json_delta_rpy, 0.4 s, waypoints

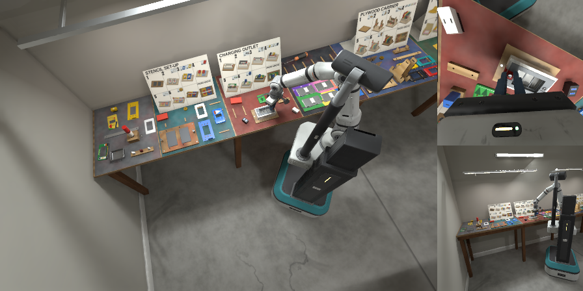R 139 423 49, 0 0 -100, -93 37 0, 13. Base. Camera -715 314 1226, 36 25 -90, 40 -91 -9

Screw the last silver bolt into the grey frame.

{"arm": {"position": {"x": 0.1, "y": -0.1, "z": -0.2}, "rotation": {"roll": 0.0, "pitch": 0.0, "yaw": 0.4}, "grip": 0.00}}
